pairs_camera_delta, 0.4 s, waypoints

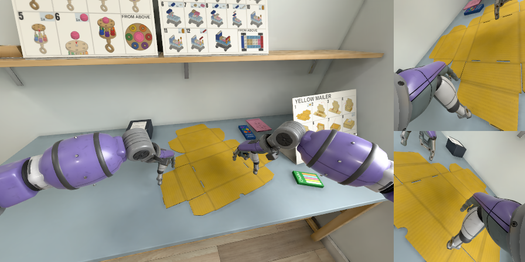R 200 141 552, 4 85 53, -64 -39 66, 57, tips 15 -2 125, 15 96 125, 6 43 74, -10 40 66. L -120 168 529, -5 89 46, -34 42 -84, 57, tips 14 2 124, 15 -95 126, 6 -44 74, -10 -40 66. Base. Head -6 35. Camera 479, 0 -81 -58

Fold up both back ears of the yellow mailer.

R: position x=+86 y=+0 z=-8 rotation rx=-2.1 ry=+3.7 rz=+0.3 grip=-1 thumb thumb_x=+0 thumb_y=+0 thumb_z=+0 index index_x=+0 index_y=-1 index_z=+1 middle middle_x=+0 middle_y=+0 middle_z=+0 ring ring_x=+0 ring_y=+0 ring_z=+0 | L: position x=-1 y=+12 z=+9 rotation rx=-0.3 ry=+0.1 rz=+0.0 grip=+1 thumb thumb_x=+0 thumb_y=+0 thumb_z=+0 index index_x=+1 index_y=+0 index_z=-1 middle middle_x=+0 middle_y=+0 middle_z=+0 ring ring_x=+0 ring_y=+0 ring_z=+0 | base forward=+0 left=+0 turn_left=+0.0
